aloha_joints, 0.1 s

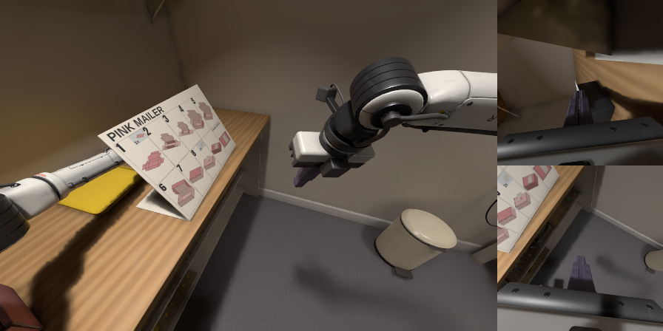R joints 112 50 -95 126 -92 81 -102, 439 -159 960, 38 8 -92, 0 -100 -9, 0. L joints 74 32 -88 46 10 -1 -16, 844 275 902, 94 -23 -23, -23 6 -97, 0. Torso joints 282. Base. Head -5 40. Camera 154 -7 1261, 76 -6 -64, -8 -100 0
[1.299, 0.557, -1.528, 0.802, 0.179, -0.013, -0.274, 0.00, 1.960, 0.870, -1.663, 2.199, -1.602, 1.418, -1.780, 0.00, 0.282, 0.000, 0.000, 0.000, -0.080, 0.699]

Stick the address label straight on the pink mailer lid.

[1.315, 0.565, -1.557, 0.821, 0.192, -0.024, -0.262, 0.00, 1.960, 0.870, -1.663, 2.199, -1.602, 1.418, -1.780, 0.00, 0.282, 0.000, 0.000, 0.000, -0.078, 0.700]
